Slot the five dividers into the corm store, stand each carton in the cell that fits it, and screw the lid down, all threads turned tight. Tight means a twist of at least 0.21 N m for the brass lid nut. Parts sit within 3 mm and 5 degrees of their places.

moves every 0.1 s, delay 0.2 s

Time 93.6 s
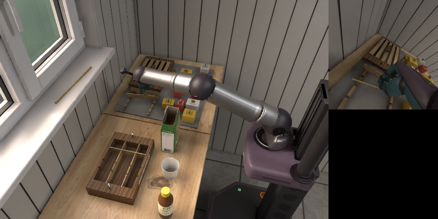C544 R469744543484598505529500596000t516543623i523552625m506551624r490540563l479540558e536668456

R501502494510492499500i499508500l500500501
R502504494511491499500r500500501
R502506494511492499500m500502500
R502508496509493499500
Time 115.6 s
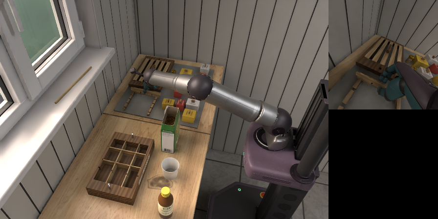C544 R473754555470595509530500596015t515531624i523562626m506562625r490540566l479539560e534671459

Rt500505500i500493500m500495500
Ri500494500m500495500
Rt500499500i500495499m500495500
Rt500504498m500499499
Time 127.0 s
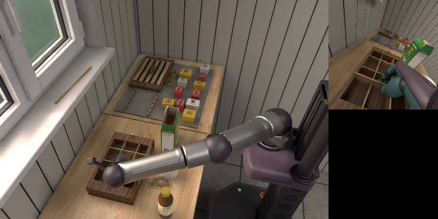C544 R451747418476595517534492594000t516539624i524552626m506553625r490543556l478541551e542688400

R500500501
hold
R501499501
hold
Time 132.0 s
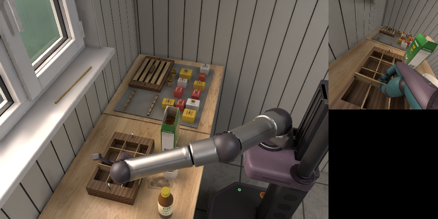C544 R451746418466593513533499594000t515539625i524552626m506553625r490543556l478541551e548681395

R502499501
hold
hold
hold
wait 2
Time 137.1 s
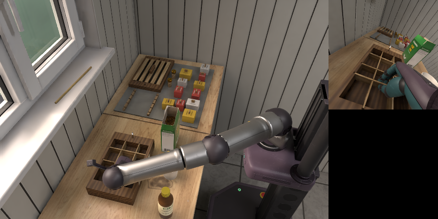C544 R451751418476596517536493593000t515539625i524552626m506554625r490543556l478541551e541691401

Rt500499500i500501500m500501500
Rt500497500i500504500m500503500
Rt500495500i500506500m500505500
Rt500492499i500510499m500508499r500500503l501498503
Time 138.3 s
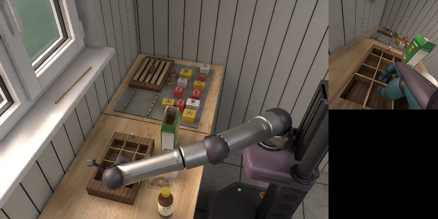C544 R450750418476596517536493593016t515531624i524562626m506562625r490541564l479539559e541691401

R515448524500499500500t500499500i500501500m500502500r500499501
R520439540499497500500
R523440553498493498500t500494500i500507500m500507500
R521450567497484495500t500493500i500508500m500507500r500500501e530439509
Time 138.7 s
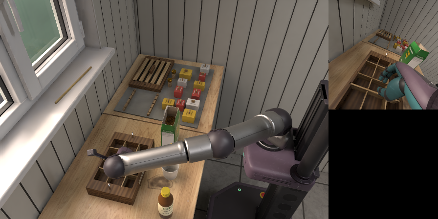C544 R453738422476596516535493593017t515531625i524563626m506563625r490541565l479539559e544682400

R516465574497475492500i500506500m500505500e526444518
R511480574497468490500t500490500i500510500m500509500
R508490569497465489500t500495500i500505500m500505500
R509497566498464489500t500487500i500512500m500512500
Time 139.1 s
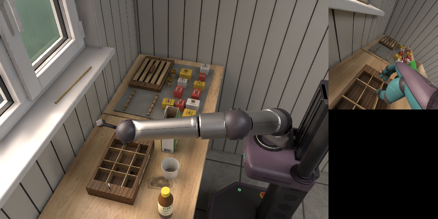C544 R459722444479598508516495599031t515524625i524570626m507570625r490540566l479539559e555661402

R513499565500464489500t500495500i500503500m500504500
R520499565501463491500t500488500i500511500m500511500
R528499564502463492500t500496500i500504500m500504500
R537498563502463494500t501491500i500509500m500509500
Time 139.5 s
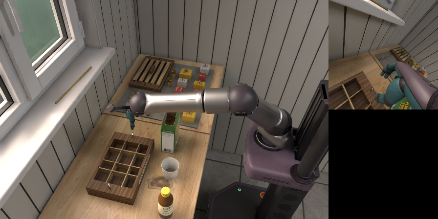C544 R463721465491600499474498597051t515514625i524580626m507580625r490540566l479539559e559647414

R545498561502463496500
R550498558501465498500t500494500i500505500m500505500
R554498554501467499500
R553498548501471500500e543478552
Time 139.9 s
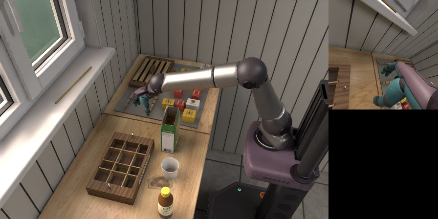C544 R476721486499600499436500577069t515505625i524589626m507589625r490540566l479539559e568634432

R551498543501474500500e538484542
R547499539501476500500e532490535
R544508537501477500500e525494536
R542522535500477500500e517500540
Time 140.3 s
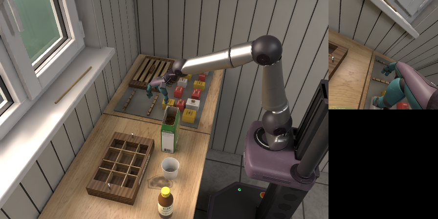C544 R491721500500600499416500555073t515502625i524590626m507590625r490540566l479539559e583625450

R534532529500482500500
R523535519500488500500
R511527509
R504516502
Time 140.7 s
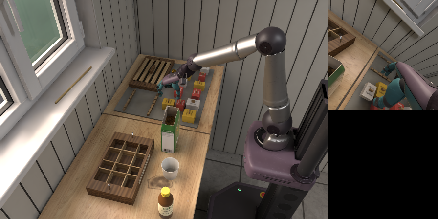C544 R506728513500600500405500530073t515502625i524590626m507590625r490540566l479539559e590624462

R502506500
hold
hold
hold
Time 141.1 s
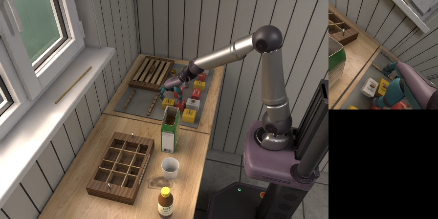C544 R507733514500600500404500527073t515502625i524590626m507590625r490540566l479539559e589626468

hold
hold
R500500499
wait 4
Ri499501500
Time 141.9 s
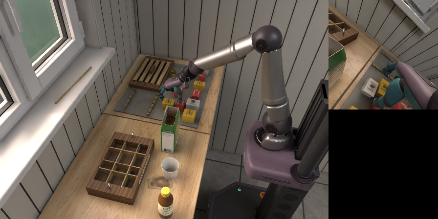C544 R507734514500600500404500527073t515502625i524590626m507590625r490540566l479539559e589626468

Rt500497500i497505500m499489498
Rt500492500i494510500m498466482
Rt501488499i494513498m499458463
Rt500489498i494509497m501467454
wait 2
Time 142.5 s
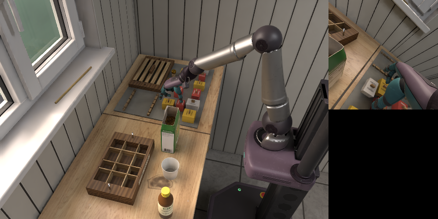C544 R507734514500600500404500527069t515493624i518602625m505551599r490540566l479539559e589626468

Rm500499495
Rt500499500m500500498
hold
R501501499t501510501i500496500
R501504499t501510501i500496500
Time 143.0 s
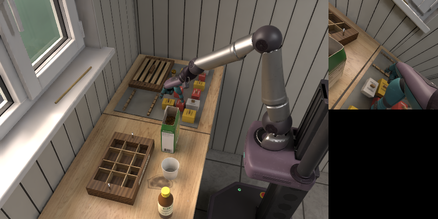C544 R507734514500600500404500527069t515488623i515601625m506543575r490540566l479539559e589626468

R500508498500501500500t500515501i500491500
R500510498t500513500
R500511497500502501500t500513500
R501511497t500512500i500494499
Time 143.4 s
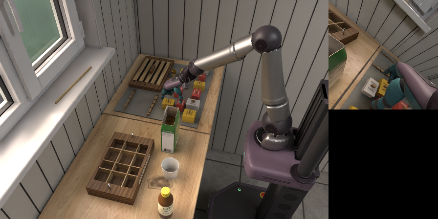C544 R507735514500600500404500527055t516498624i515594627m506543574r490540566l479539559e588626468

R501513497t500512500i500490499
R501515498500501500500t500511500i500489500
R500518498t500509500i500488500
R500519499t500508500i500488500
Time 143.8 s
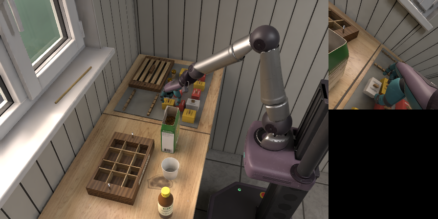C544 R507739513500600500404499529035t515514624i515585625m506543574r490540566l479539559e587627471

R501517499t500508500i500488500
Rt500508500i500489500
R502504500t500502499i500496499r500500499
Rt500499500i500498500r500499500
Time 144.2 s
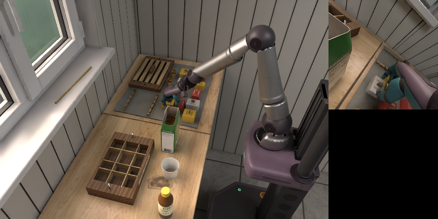C544 R507745512500600500404500529017t515524624i515571625m506543574r490540566l479539559e586629475

R501500500t500503500i500495500r500499500
Rt500502500i500497500r500500501
Rt500504500i500495500
Rt500504500i501495500
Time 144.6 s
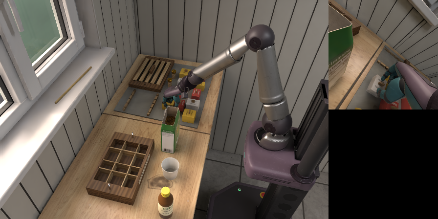C544 R507746512500600500404500530012t515527624i515565626m506543574r490540566l479539559e586630477

Ri500496500
Rt500504500i501495500
Rt499504500i500495500r500500499
Rt499504500i500495500
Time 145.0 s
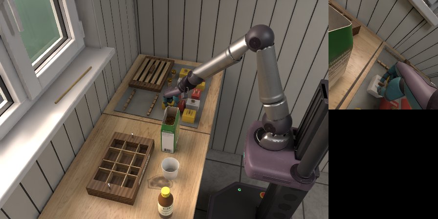C544 R507746512500600500404500530004t515532624i516559626m506543574r490540567l479539559e586630477

Rt500504500i501494500
Rt500502500i500498500
Rt501504499i501495498
Rt501508497i501491496m500500497r500500498l500501498
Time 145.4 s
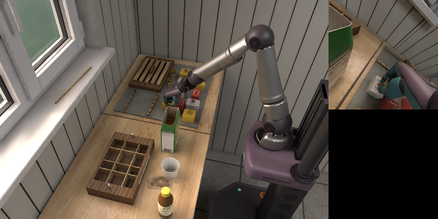C544 R507746512500600500404500530000t515536624i516555626m506543574r490540566l479539559e586630477

Rt501511496i502488495r500500497l501500497
Rm500500497
Rt501511496m500500497r500500497l501500497
R501497500m500500497r500500497
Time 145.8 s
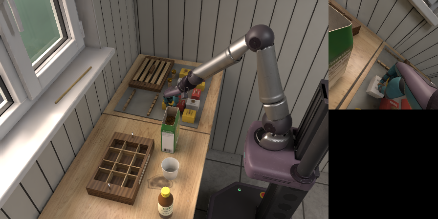C544 R507746512500600500404500530000t515537624i516553625m506544572r490540564l479539558e586630477

R501494500m500500497l500500498
R501487500m500500497r500500497l500500498
R501479499
R500468499m500500497r500501497l500501498
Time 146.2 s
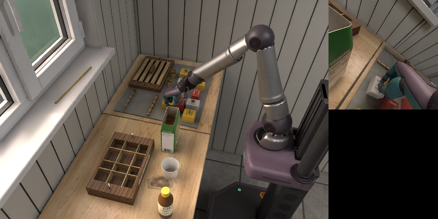C544 R507746512500600500404500530000t515537624i516553625m506544568r490540561l479539555e586629476

R500463498
R500465499m500500497l500501498
R501473500m500501498r499501499
R501484501
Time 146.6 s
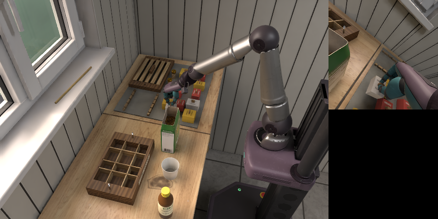C544 R507737512500600500404500529000t515537624i516553625m506544565r491540558l479540553e588626469

hold
Rm500501499r500501499l500501499
hold
hold
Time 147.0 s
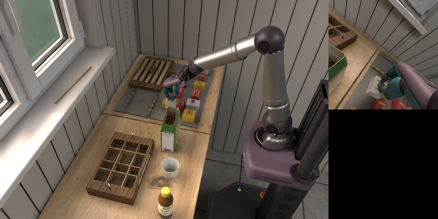C544 R506730512500600500404500530000t515537624i516553625m506545563r490541557l479541551e590625465

R496492495
R489484489
R477475477
R465472465
R453476453
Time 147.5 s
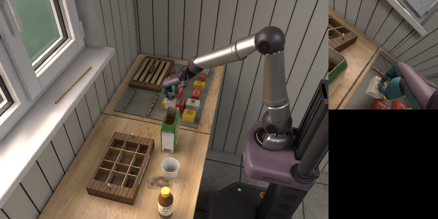C544 R506729511500600500404500530000t515537624i516553625m506546563r490542556l478542551e590625463

R444484445500499500500
R439492442
R437497442
R438499441500499501500
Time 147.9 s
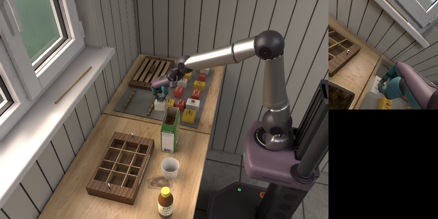C544 R491721497500600500404500529000t515537624i516553625m506546563r490542556l478542550e585625456

R439499439e459520469
R439500439500498501500e459524467
R440502440
R446512446
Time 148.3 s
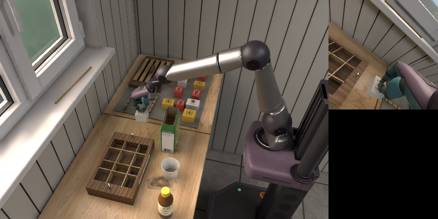C544 R469720478500600500404500528000t515537624i516553625m506546563r490542556l478542550e572630447

R454520455
R470526471500499501500
R485526484
R496518494
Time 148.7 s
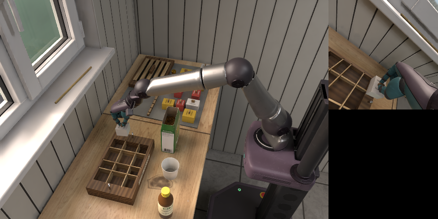C544 R450723459500600500404500527000t515537624i516553625m506546563r490542556l478542550e558640437

Rt503511497r500501499
hold
hold
hold
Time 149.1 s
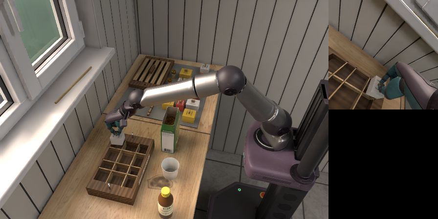C544 R446730455500600500403499526000t515537624i516553625m506546563r490542556l478542550e554644435

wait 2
R502499502
hold
R502499502
hold
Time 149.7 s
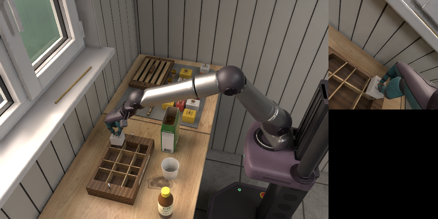C544 R446731455499600500403499526000t515537624i516553625m506546563r490543556l478542550e554644435

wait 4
R500500501500502500500
R500501500500503501500
R499503500500504502500
R499504499501504502500
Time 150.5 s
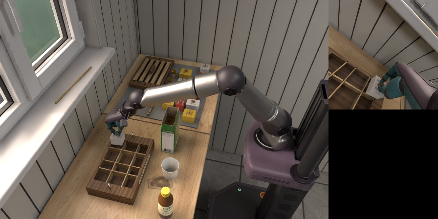C544 R446731455499600500404499527000t515537624i516553625m506546563r490543556l478542550e554644435

R499506500501504502500
R500509500501503502500
R500511500
R501512500500501501500
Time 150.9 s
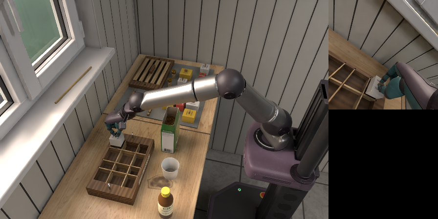C544 R445732455498600501405497531000t515537624i516553625m506546563r490543556l478542550e553646433

R501509500
hold
hold
hold
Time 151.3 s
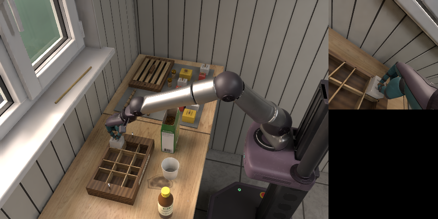C544 R444736455496600501406496533000t515537624i516553625m506546563r490543556l478542550e552647431

R501499501
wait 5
R501506500
R501513500
R501520500
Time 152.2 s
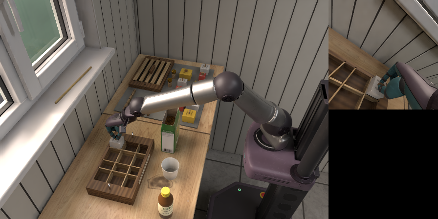C544 R444737455496600501406496533000t515537624i516553625m506546563r490543556l478542550e552647431

R501520501t501508497i501492497
R501514501t500503499i500497499
Rt500499500i500501500
Rt500497500i499503500
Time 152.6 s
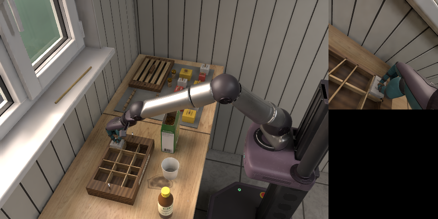C544 R444743455497600501406496533000t515537624i516553625m506546563r490543556l478542550e550650431

R502500501t500495500i499505500
Rt501488500i499515500m500498504r500499504l501498502
Rt500491500i499513500m500497505l500498505
Ri499509500m500499505r500498507l500499504
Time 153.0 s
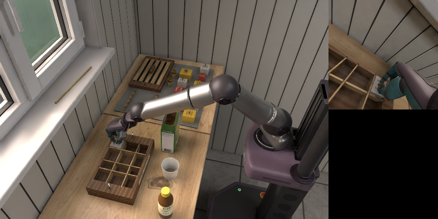C544 R444744455496600501406496533003t515533624i516557625m506546563r490543556l478542550e549650431

Rm500500503r500499503l500499506
Rm500500502r500500502
Rt500501500m500500502r500500502l501499504
Rt500501500m500500502
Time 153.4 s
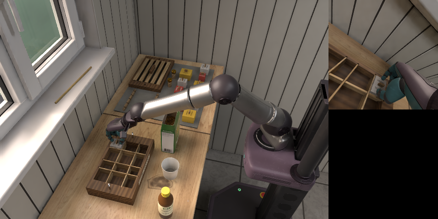C544 R444744455496600501406496533016t515525624i515568625m507544568r490541562l478539556e549650431

R501497501m500500502r500500502
R501489501m500500502r500500502
R503479502m500500502
R511463508m500500502
R521452516500501500500i500499500m500501503r500499501
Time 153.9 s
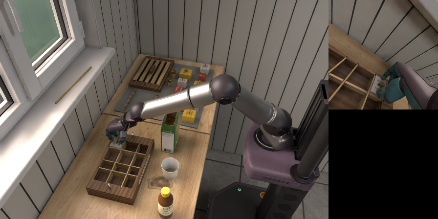C544 R444743455496600501406496533015t515526624i515568625m507543571r490541564l479539559e549650431

R532448531500506499500t500504499i501495499m500501502r500499500
R540452544500512499500t500502500i500498500r500500501
R543466557499521499500t500503499i500496499r499500500
R545480566499527499500t500501501i500500501r500500501
